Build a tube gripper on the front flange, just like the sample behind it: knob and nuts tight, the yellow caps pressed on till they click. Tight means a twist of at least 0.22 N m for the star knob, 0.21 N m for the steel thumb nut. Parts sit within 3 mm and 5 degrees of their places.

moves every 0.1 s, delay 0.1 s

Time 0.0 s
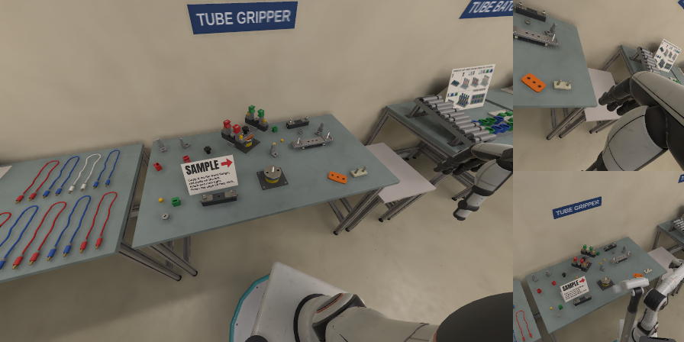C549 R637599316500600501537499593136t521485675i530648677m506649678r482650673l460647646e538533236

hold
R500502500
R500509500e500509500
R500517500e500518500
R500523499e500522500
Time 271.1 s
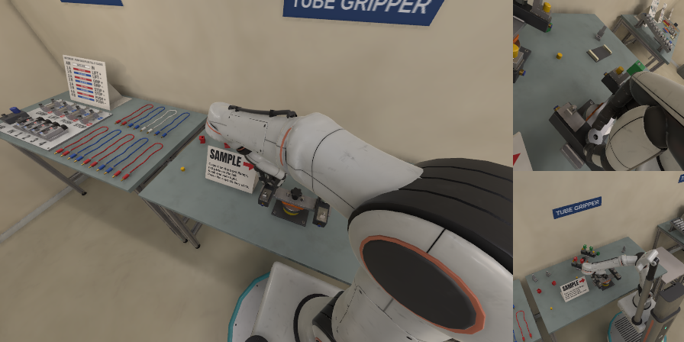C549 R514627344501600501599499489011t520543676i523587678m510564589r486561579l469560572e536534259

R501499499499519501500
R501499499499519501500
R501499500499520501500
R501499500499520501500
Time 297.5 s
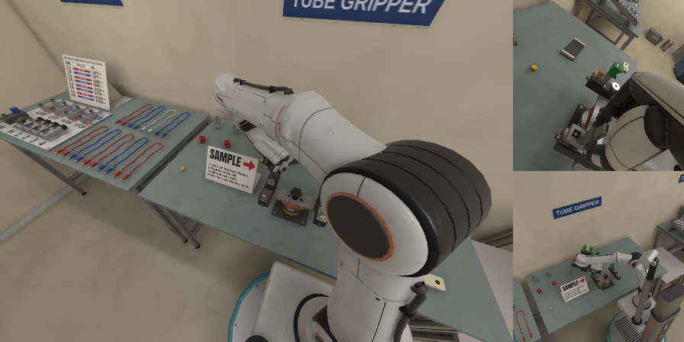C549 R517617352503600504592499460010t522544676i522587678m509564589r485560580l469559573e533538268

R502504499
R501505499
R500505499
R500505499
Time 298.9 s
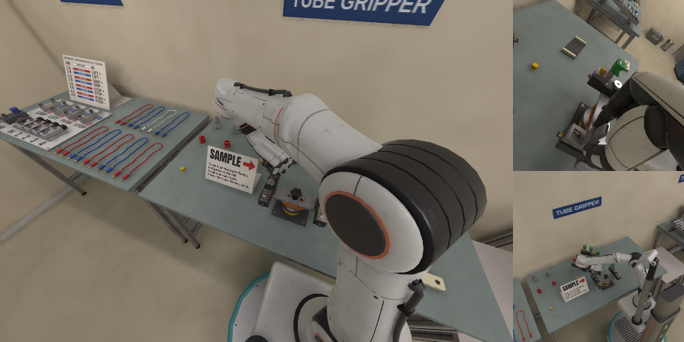C549 R517620352503600504592499460013t522542677i522589678m509564589r485561579l469559572e533538269

R501497498t500498500i500501500
R501496498t500498500i500502500
R501493499t500495500i500505500m500500502r500499501l500499501
R501488500t500492500i500509500m500497505r500498506l501497504
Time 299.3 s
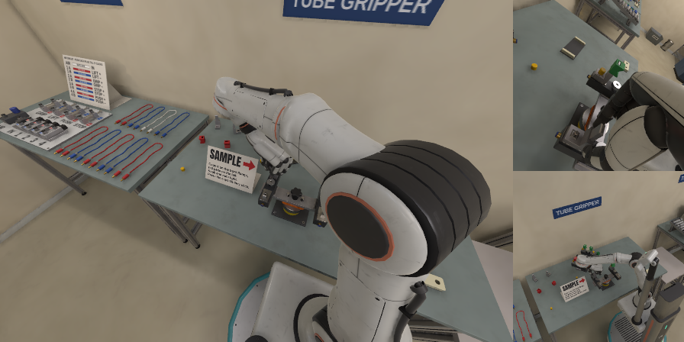C549 R517618351502600504592499460017t522539677i522591678m509564589r485561579l469559572e533538268

R501479500t500494500m500498510r500498505l501497508
R500471499m500500509r500498509l500499505
R495467500500496500500m500501509r500500506l500499503
R488470503500491500500m500500503r500501505l500500502
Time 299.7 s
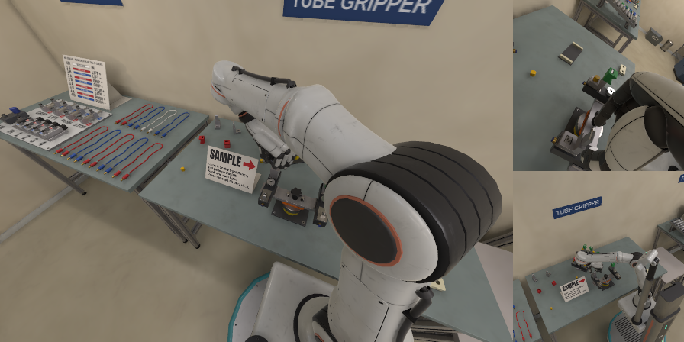C549 R517610352502600504592500460027t522533677i522600678m509562599r486558586l469556579e534537267

R479477506500484500500m499500503r500500503l501500502
R470486508500478500500i499500500m499500503r500498504l501500502
R463494511500472500500r500499502l501500502
R458499514500467500500r500499502l500500503
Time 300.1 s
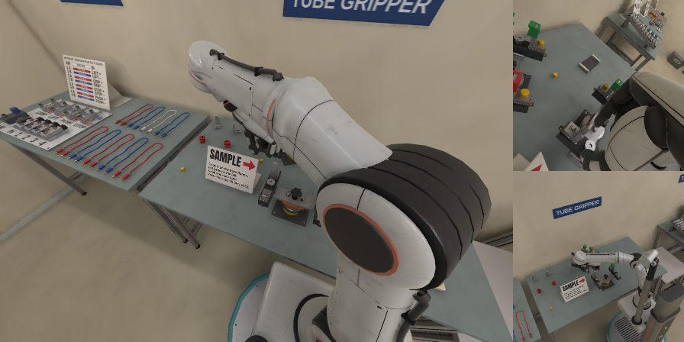C549 R506599355501600504599500487027t522532677i522600678m509562605r486557593l470556582e532537266

R455503516500465500500
R454507515500465501500
R454510514501465502500
R453511514501464502500
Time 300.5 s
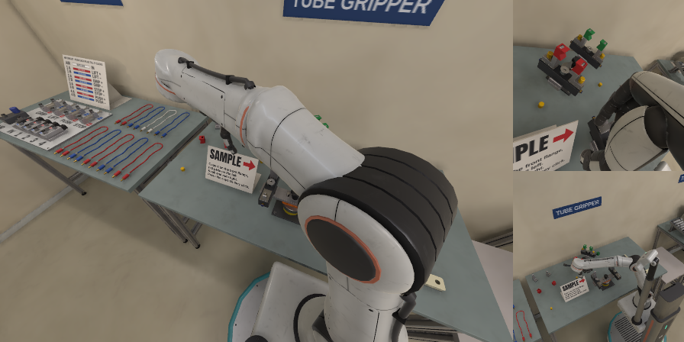C549 R486602362500600502592499539027t522532677i521601679m509561605r486557594l469556585e527538266

R453513514501465502500
R451515513501465502500
R452516513501466502500
R454516514502466502500
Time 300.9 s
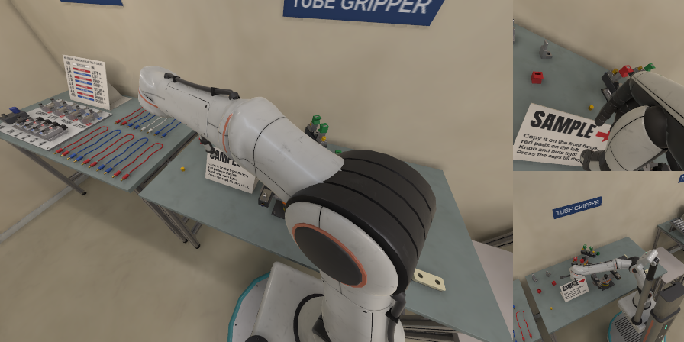C549 R465608368500600500560500580027t522532677i521601679m509561605r486557594l469556585e524539266

R456517515501466502500
R457518515501466503500
R457522515501466503500
R458524515501467503500
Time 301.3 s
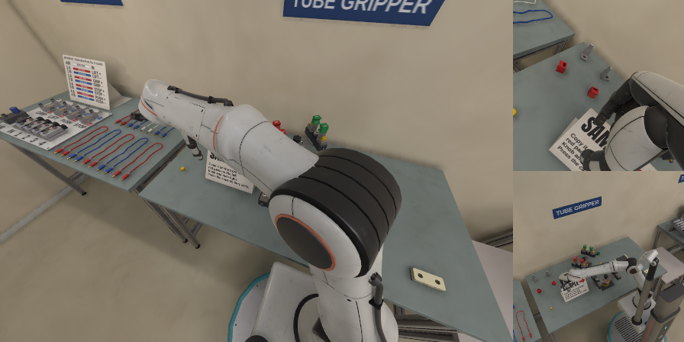C549 R446617374501600499511501599027t522532677i521601678m509561605r486557594l469556585e520541269

R457526514501468503500
R457527513502468503500
R461526512502471503500
R467524512501475503500
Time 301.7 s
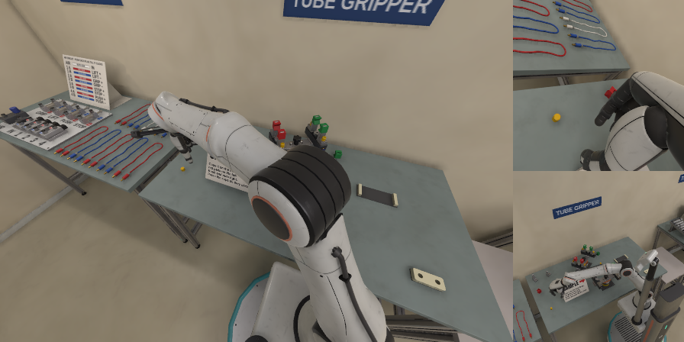C550 R429627380501600499468502595027t522532677i521601679m509561605r486557594l469556585e514547277

R471523511501479503500
R476521508501483503500
R483521505501488503500
R491520502500493502500
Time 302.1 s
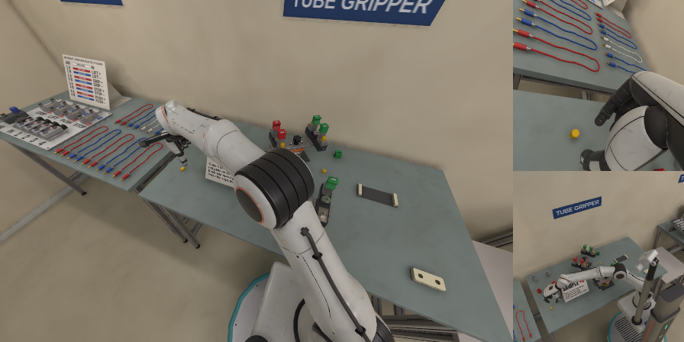C550 R415638385501600500437501577027t522532677i521601678m509561605r486557594l469556585e508556286

R496516501500497502500
R499510501
R501504500
R501501499500500501500
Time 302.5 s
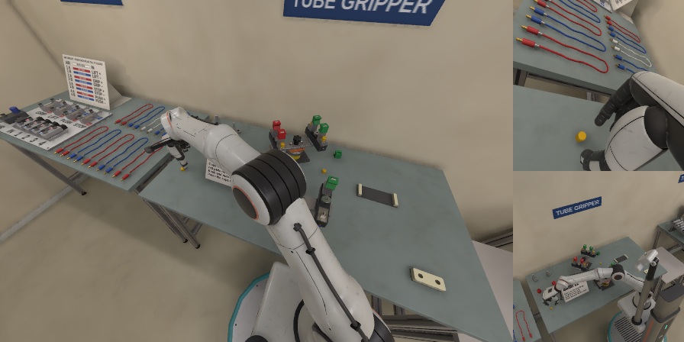C550 R413645386500600499433500575027t522532677i521601678m509561605r486557594l469556585e506559289

hold
hold
R497502501t500503500i500496500
R494506503501500500500t500505499i501494499m500500499r500500499
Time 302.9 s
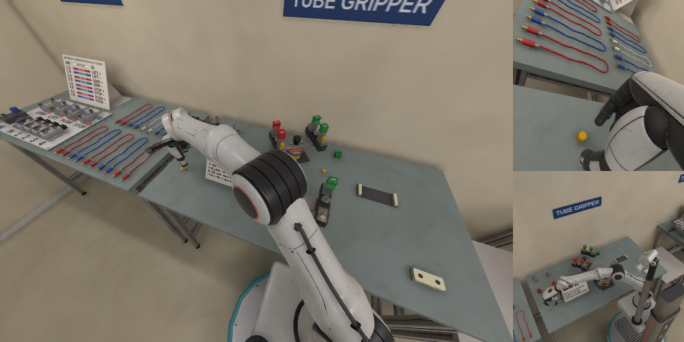C550 R413645386499600499433500575027t522532677i521601679m509561605r486557594l469556585e506559289

R493513504t500503500i500497500m500501500
R495516504
R498517502m500500501
R500514500
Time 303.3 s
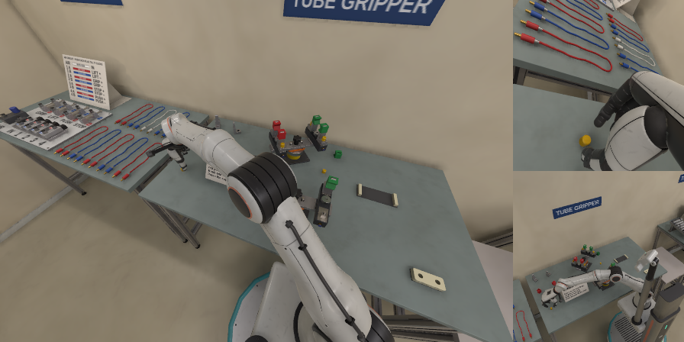C550 R411650387500600500433500574023t522536677i522598679m509562605r486557594l469556585e504563291

R501510499
R501507499
R501503499
hold
